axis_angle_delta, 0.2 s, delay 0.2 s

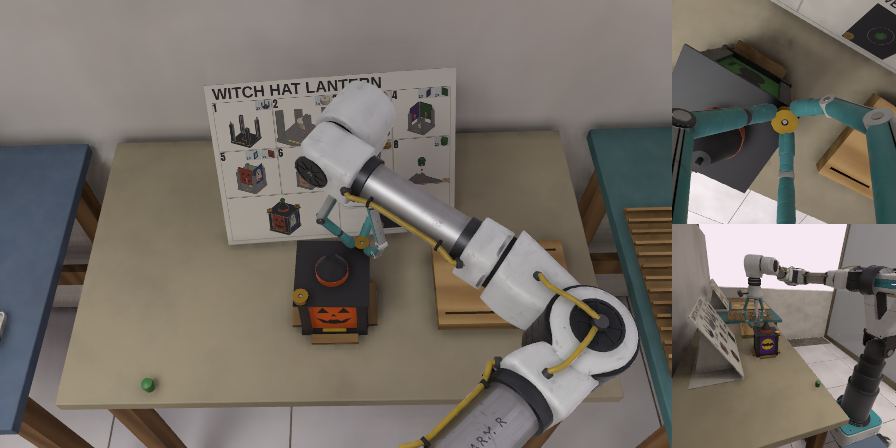R 579 -266 130, 0 0 -100, 2 -100 0, 17, tips 0 -14 198, 14 4 199, -13 10 199. Base. Camera 8 -271 1048, 55 4 -83, 1 -100 -4

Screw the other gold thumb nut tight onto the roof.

position: 0.1 0.0 -0.1; rotation: 0.00 0.01 -1.00 2.5; gripper: 1.6; thumb: 0.0 1.9 -0.7; index: -3.4 -0.3 -1.3; middle: 2.5 -2.5 -1.4
base: 0.0 0.0 0.0
